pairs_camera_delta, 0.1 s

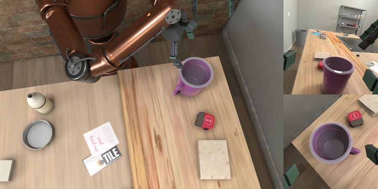R 180 -170 865, 44 48 76, -37 87 -33, 138. L 312 -342 937, -6 97 -23, -99 -3 12, 138. Camera 1039, 1 -35 -94

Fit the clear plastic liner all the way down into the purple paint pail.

done
